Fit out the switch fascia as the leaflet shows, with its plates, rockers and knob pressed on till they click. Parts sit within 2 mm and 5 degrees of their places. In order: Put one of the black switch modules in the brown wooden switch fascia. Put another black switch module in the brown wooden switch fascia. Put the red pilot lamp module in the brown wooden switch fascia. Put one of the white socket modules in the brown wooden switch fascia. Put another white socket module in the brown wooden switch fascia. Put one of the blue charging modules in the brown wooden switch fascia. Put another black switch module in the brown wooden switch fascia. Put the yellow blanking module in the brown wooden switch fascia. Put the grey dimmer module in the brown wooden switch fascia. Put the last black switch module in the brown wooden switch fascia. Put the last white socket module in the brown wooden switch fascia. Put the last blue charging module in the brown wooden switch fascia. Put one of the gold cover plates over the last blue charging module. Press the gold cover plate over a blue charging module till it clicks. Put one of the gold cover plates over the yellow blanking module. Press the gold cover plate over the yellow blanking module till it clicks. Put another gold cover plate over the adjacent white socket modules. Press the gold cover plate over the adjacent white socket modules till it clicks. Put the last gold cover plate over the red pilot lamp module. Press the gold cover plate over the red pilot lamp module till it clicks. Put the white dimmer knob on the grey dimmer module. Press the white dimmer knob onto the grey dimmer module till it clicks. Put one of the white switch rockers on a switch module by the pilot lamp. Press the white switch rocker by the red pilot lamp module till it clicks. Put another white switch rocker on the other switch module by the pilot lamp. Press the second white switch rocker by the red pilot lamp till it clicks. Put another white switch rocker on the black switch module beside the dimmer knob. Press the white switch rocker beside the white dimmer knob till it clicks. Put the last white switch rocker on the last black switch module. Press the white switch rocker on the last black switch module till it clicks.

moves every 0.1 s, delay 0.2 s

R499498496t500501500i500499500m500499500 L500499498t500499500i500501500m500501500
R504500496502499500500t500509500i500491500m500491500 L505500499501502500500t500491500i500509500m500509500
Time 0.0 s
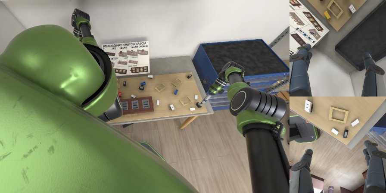C562 R607676344500600500570500572126t500425646i512574647m488574647e586583285 L391652426500600500430500428126t500575645i512426647m488426647e436601358 E544561

R512503496504497499500t500512500i500488500m500488500 L513503502501504500500t500488500i500512500m500512500
R514504497505497499500t500511500i500489500m500489500 L527507505502508500500t500489500i500511500m500511500
R510503497t500510499i500490499m500490499 L541511507502513500500t500489500i500511500m500511500
Rt500511500i500489500m500489500 L540511506502512500500t500489500i500511500m500511500
Rt500511500i500489500m500489500 L526507503501508500500t500489500i500511500m500511500
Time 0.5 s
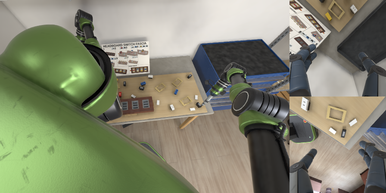C562 R610677344501600503568497573106t500438646i512561647m488561647e587583285 L397653428500600501426501432107t500563646i512439647m488439647e438604358 E544561

Rt500512500i500488500m500488500 Lt500489500i500511500m500511500
Rt500511500i500489500m500489500 Lt500489500i500511500m500511500
Rt500511500i500489500m500489500 Lt500489500i500511500m500511500
Rt500504500i500497500m500497500 Lt500497500i500503500m500503500
Rt500516498i500488499m500488499 Lt500485498i500511499m500511499
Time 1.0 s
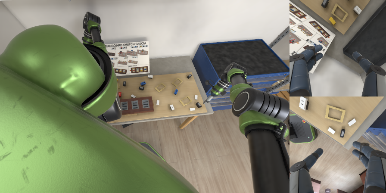C562 R611678345501600504568496574072t500455646i512544647m488544647e587583285 L405656430500600502420502440074t500546646i512455647m488455647e444610356 E544561

Rt500504500i500497500m500497500 Lt500498500i500502500m500502500
Rt500515497i500488498m500488498 Lt500486498i500512499m500512499
Rt500495500i500502500m500502500 L501498497t500503500i500499500m500499500
L501497496
Rt500492501
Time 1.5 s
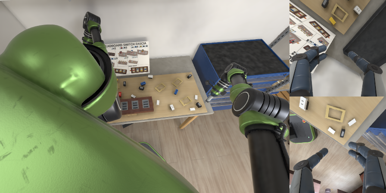C562 R611678345501600504568496574047t500469644i512533646m488533646e587583285 L405656430500600502420502440050t500533645i512466646m488466646e444610356 E544561

R499498496
hold
hold
hold
hold
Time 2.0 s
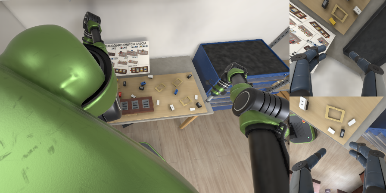C562 R611677345501600505568496574059t500461645i512537646m488537646e587583285 L405656429500600502420502440059t500539645i512462646m488462646e444611356 E544561

R499500496
R501501498501499500500
R505502503504499499500
R508503506506498498500
R511505508508497497500
R513506509510497497500e499529489
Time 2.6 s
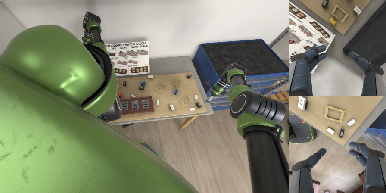C562 R612679346501600506567495574059t500461645i512537646m488537646e587586284 L405656429500600502420502440059t500539645i512462646m488462646e444611356 E544561

R515507510512496496500e499533487
R516506509513496495500e498538483
R516505508514495494500e496540481
R516503506515495494500
R515501504516494493500
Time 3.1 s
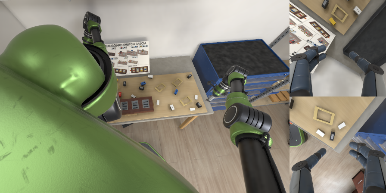C562 R618682351506598521562480576059t500461645i512537646m488537646e587599279 L405656429500600502420502440059t500539645i512462646m488462646e444611356 E544561

R515498501516494492500
R513495497515494492500
R511492493515495492500
R509489490514495491500
R506487487514495491500
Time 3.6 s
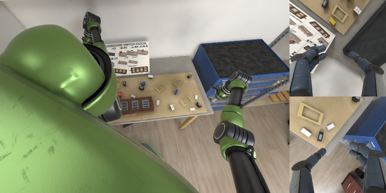C562 R625682353513590543552457574059t500461645i512537646m488537646e584618268 L405656429500600502420502440059t500539645i512462646m488462646e444611356 E544561

R504485485513495491500
R502485483511495492500
R501485483510496493500
R500486484508496494500
R499488486507497495500
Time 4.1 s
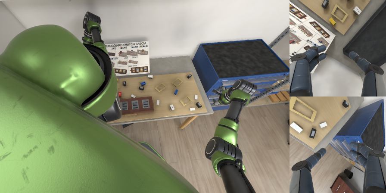C562 R627676349520578560541438567059t500461645i512537646m488537646e579633255 L405656429500600502420502440059t500539645i512462646m488462646e444611356 E544561

R499490489505498496500
R499493492503499497500
hold
hold
R500499498
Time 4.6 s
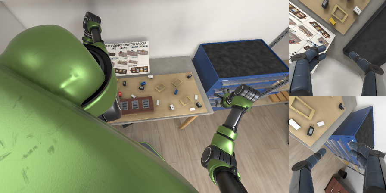C561 R627671344522572566534431563059t500461645i512537646m488537646e575639247 L405656430500600502420502440059t500539645i512462646m488462646e444611356 E544561

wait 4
R500499497 L500499498
hold
hold
hold
R500498488502499498500 L507499493506502503500
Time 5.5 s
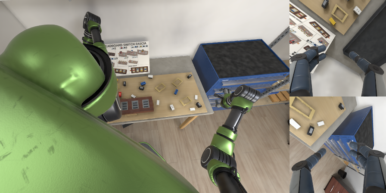C562 R627671344522571566534430563059t500461645i512537646m488537646e575639247 L405656430500600502420502440059t500539645i512462646m488462646e444611356 E544561

R501497477504497496500 L515499487512505506500
R502496465504496495500 L526500478518509509500
R503495458504494494500 L533498472522511512500
R504495450503493493500 L540499466525514514500
R504494441502492490500 L548501461529518518500
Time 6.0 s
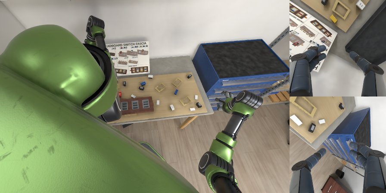C562 R627670336523568569529427562059t500461645i512537646m488537646e573643241 L411656426494598517416504445059t500539645i512462646m488462646e449623348 E544561

R504493433500491487500 L555502456532522520500
R504492427497490485500 L560502452533525523500
R504492422493489483500 L563500449530527524500
R504492420489490481500 L565500448524529523500
R504492420485490480500 L566500449517530521500
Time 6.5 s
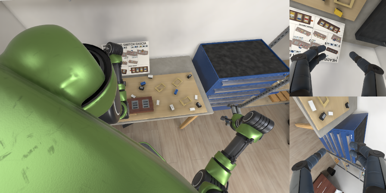C561 R629668311525564573508424564059t500461645i512537646m488537646e564651223 L431657411480578560404497472059t500539645i512462646m488462646e464650310 E544561

R504491422480491481500 L565500451507530518500
R504491422476493482500 L565500453497531516500
R504491423472494484500 L564500455487531514500
R505491423469494486500 L564500456479531512500
R505490423467493489500 L564500456471531510500
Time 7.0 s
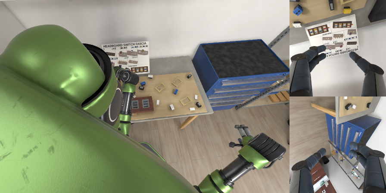C561 R631664278534573559479444580059t500461645i512537646m488537646e552655210 L459656391491564576405471513059t500539645i512462646m488462646e465654268 E544561

R505490422466493492500 L563499457466529508500
R505491422467493496500 L559499461465526507500
R505491422468492500500 L552499466468521507500
R506491423470491503500 L540499474475515506500
R506491424474491506500 L528499481482509504500
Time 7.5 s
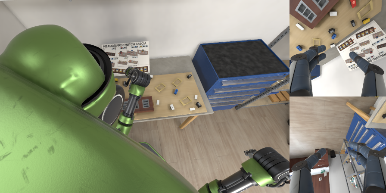C561 R633661244539588526465489593059t500461645i512537646m488537646e546655204 L485657372505590544424475560059t500539645i512462646m488462646e462654269 E544561

R505492429479491508500 L516499488
R504493438485492508500 L507499494495502500500
R503495452490494507500 L502500497498501500500
R503496466494497505500
R502497480
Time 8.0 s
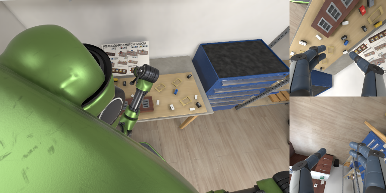C561 R634658214528596501452513587059t500461645i512537646m488537646e544655203 L494656366505597525432485571059t500539645i512462646m488462646e466655279 E544561

hold
hold
R499500499500500500500
hold
hold
hold
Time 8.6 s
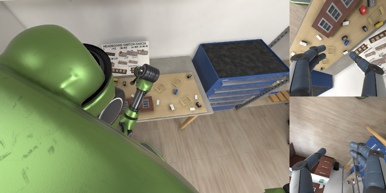C561 R635657207525597498450514585059t500461645i512537646m488537646e545655203 L495657365505597524432485572059t500539645i512462646m488462646e467655280 E544561

hold
R499500500 L498500501
L497501501
hold
R499499500
R499499500
hold
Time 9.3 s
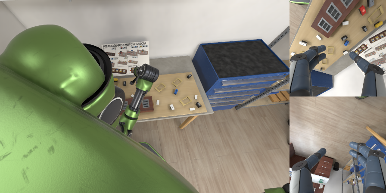C561 R635657208525597498450514585059t500461645i512537646m488537646e545655203 L494657366505597524432485572059t500539645i512462646m488462646e466655280 E544561

hold
B500500501
B501501507
B502503517
B504506528
B506508537
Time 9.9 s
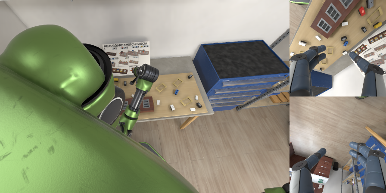C561 R635657208525597499450514585059t500461645i512537646m488537646e544655203 L494657366504597525432485572059t500539645i512462646m488462646e467655280 E544561

B507510547
B507511555
B508512563
L498499499 B509514569
B510515574
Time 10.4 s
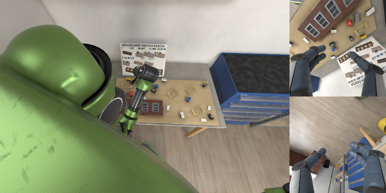C561 R635657208525597498450514585059t500461645i512537646m488537646e544655201 L494657366504597524432485572059t500539645i512462646m488462646e467655279 E544561

B510516577
B511516579
B511516579
B510516578
B510516576
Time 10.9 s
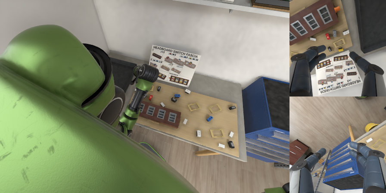C561 R635657208525597498450514585059t500461645i512537646m488537646e544655201 L494657366505597524432485572059t500539645i512462646m488462646e468655279 E544561

B510515572
B509513566
B508512560
B507510552
B506509544
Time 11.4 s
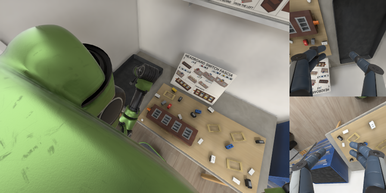C561 R635657208525597498450514585059t500461645i512537646m488537646e544655201 L494657366505597524432485572059t500539645i512462646m488462646e468655279 E544561

B505507534
B503505524
B502502513
hold
hold
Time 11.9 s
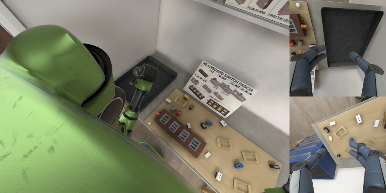C561 R635657208525597498450515585059t500461645i512537646m488537646e545655202 L494657366505597524432485572059t500539645i512462646m488462646e467655279 E544561

hold
hold
hold
hold
R499501500 L499502500
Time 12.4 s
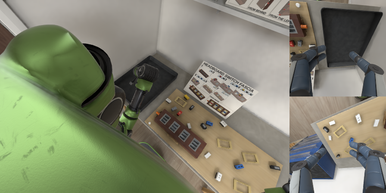C561 R635657208525597498450514585059t500461645i512537646m488537646e545655204 L494657366504597524432485572059t500539645i512462646m488462646e466655280 E544561

R499507499e500508500 L499507499e500508500
R499517499e500517500 L499516499e500517500
R499526499e499524500 L499525499e500524499
R499530499e498526499 L499530499e499526498
R499530499e498526499 L499530499e499526498
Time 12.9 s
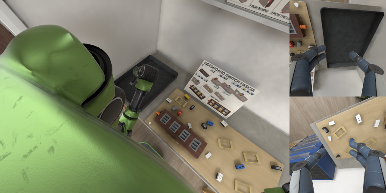C561 R635658208525597498450514585059t500461645i512537646m488537646e545654204 L494657366505597524432485572059t500539645i512462646m488462646e466654280 E544561

R499525499e500526500 L499525499e500526500
R499517499e504523501 L499517499e502523503
hold
hold
hold
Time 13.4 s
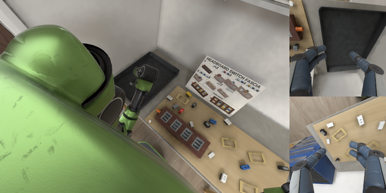C561 R635658208525597498450514585059t500461645i512537646m488537646e544654203 L494657366505597524432485572059t500539645i512462646m488462646e466654279 E544561

hold
E498500
E483499
E456498
E422497
E391496
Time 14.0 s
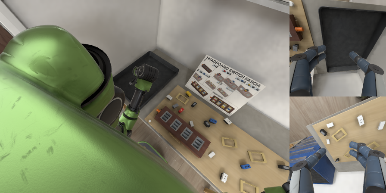C561 R636657210525597499448514584059t500461645i512537646m488537646e545655204 L492657366504597525431485571059t500539645i512462646m488462646e466655279 E543561

E370496
E362495
E368495
E388496
E419497
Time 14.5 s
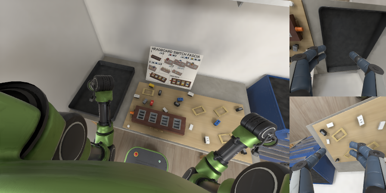C560 R627657286522597512411514544059t500461645i512537646m488537646e554655233 L423657342490597523404485523059t500539645i512462646m488462646e447655254 E511560

hold
hold
hold
hold
hold
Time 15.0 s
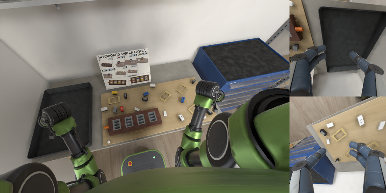C559 R594658334515597520401514504059t500461645i512537646m488537646e549656256 L385658301482597517403485481059t500539645i512462646m488462646e443656231 E486559

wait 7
L507503507t500495500i500505500m500505500
L515507516500500499500
L527513529t500495500i500505500m500505500
L536517539500500498500t500495500i500505500m500505500
L544521548500500497500t500495500i500505500m500505500
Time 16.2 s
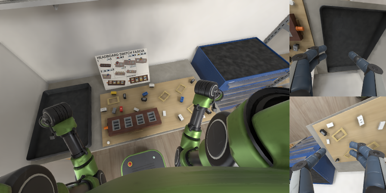C559 R593658335515597520401514503059t500461645i512537646m488537646e549656256 L386659302482597517403485481053t500535645i512465646m488465646e443656231 E486559

L550524554500501496500t500493499i500506499m500506499
L553525557500501495500t500498500i500502500m500502500
L554526558499501495500t500492498i500506499m500506499
L554526558499500495500t500502501i500500501m500500501
L554526558499500495500t500502501
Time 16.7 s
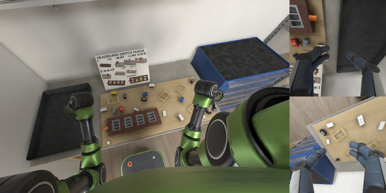C559 R593658335515597520401514503059t500461645i512537646m488537646e549656256 L405668322486598516402489481039t500528645i512472646m488472646e441655241 E486559

L554526558500500495500
L554526558500501494500
L554526559500501494500
L553525559500501495500
L553525559500500495500
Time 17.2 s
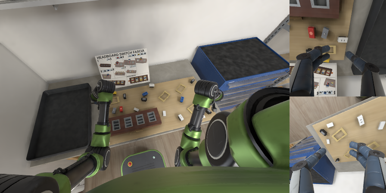C559 R593658335515597520401514503059t500461645i512537646m488537646e549656256 L428679347492599514402494481040t500529646i512472647m488472647e444651260 E486559

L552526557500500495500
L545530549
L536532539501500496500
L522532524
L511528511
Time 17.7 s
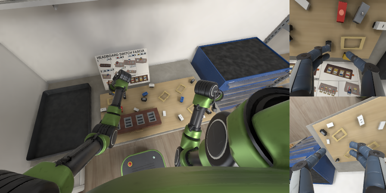C559 R593658334515597520401514503059t500461645i512537646m488537646e549656255 L450691371498599513402500482040t500529646i512472647m488472647e452640283 E486559

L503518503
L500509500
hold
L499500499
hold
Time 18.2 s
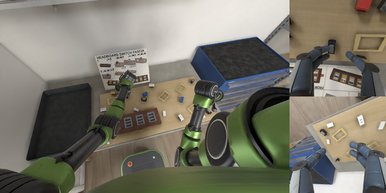C559 R593658334515597520401514503059t500461645i512537646m488537646e549656255 L456702378500599513402502482040t500529646i512472647m488472647e455634290 E486559

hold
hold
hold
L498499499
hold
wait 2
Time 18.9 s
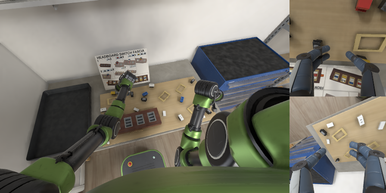C559 R593658334515597520401514503059t500461645i512537646m488537646e549656255 L456702378500599514402503482040t500529646i512472647m488472647e455635289 E486559

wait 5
R506506500500498501500t500503500i500497500m500497500 L499490498
R514515502500494501500t500505500i500495500m500495500 L496480498
R525527504499489503500 L484472495500499500500
R533536506498483504500t500505500i500495500m500495500 L468471492500497501500
R542545509497477505500t500505500i500495500m500495500 L448476487500495501500
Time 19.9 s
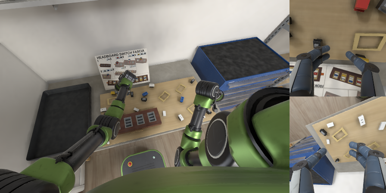C559 R595660335513597520401513501055t500464645i512536646m488536646e548656255 L456699378500599514402503482040t500529646i512472647m488472647e455635289 E486559

R548552511496471506500t500502500i500498500m500498500 L434481483500493501500
R551556511495469506500t500512497i500490498m500490498 L425486477500492501500
R550557511495469505500t500504500i500497500m500497500 L422487473500491502500
R543555509496473504500t500512497i500491498m500491498 L422487468500490503500
R533550507497478502500t500495502i500503501m500503501 L424487465500490503500
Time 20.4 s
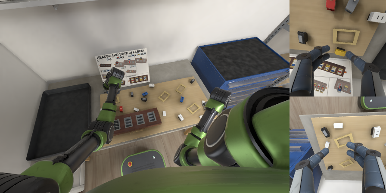C559 R612679339498599516406504467041t500471645i512529646m488529646e550656258 L435690373498599514403502475040t500529646i512472647m488472647e446640283 E486559

R520541503498485501500 L426487460500489503500
R509531501499491500500t500493502 L427487457499489503500
R503518499 L430487453499488503500
R500508500 L433487449499488503500
L436487446500487503500
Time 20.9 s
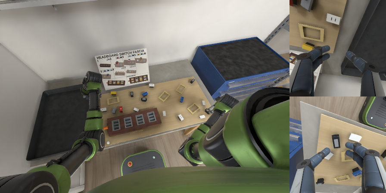C559 R625700342490599509420497441040t500471646i512528646m488528646e556655265 L402684358493599513408499461040t500529646i512472647m488472647e435645274 E486559

L439486442500487503500
L443486439499487503500
L447486436499487503500
L451486433499487503500
L455486430499487503500
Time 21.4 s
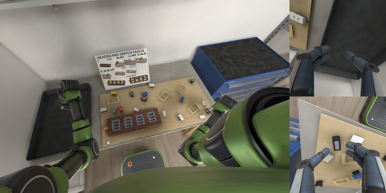C559 R625702342490599509420497440041t500471646i512528647m488528647e557655265 L375679336487599511417496445040t500529646i512472647m488472647e429649263 E486559

L460485427498488503500
L464485424498488503500
L469485422498488503500
L474485421499488502500
L480484420498488502500
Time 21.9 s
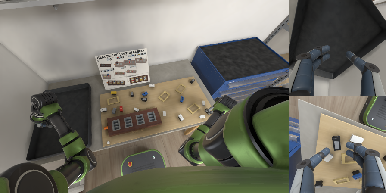C559 R625702342490599509420497440041t500471646i512528647m488528647e557655265 L356673306482598507429492430040t500529646i512472647m488472647e427652251 E486559

L485484419498488502500
L491484418498489503500
L496484417498490502500
L503483417498490502500
L508483419498491502500
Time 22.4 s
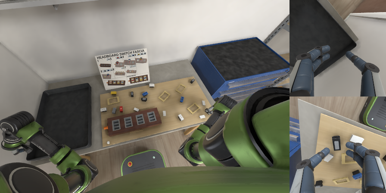C559 R625702342490599509420498440041t500471646i512528647m488528647e557655265 L347666273478598502442489419040t500529646i512472647m488472647e430655240 E486559

L513484425498492502500
L515485434498493501500
L514489449499495501500
L511492464
L506495479
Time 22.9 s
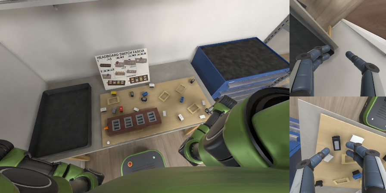C559 R625702342490599509420498440041t500471646i512528647m488528647e557655266 L350659240476597498453487413040t500529646i512472647m488472647e439656233 E486559

L503498490499499500500
hold
hold
hold
hold
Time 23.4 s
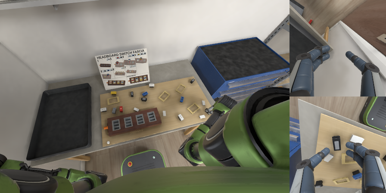C559 R625702342490599509420498440041t500471646i512528647m488528647e557655266 L353657230476597497455486412040t500529646i512472647m488472647e442656232 E486559

hold
L501500499
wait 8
R501506499500499500500
R501512499
R501514499
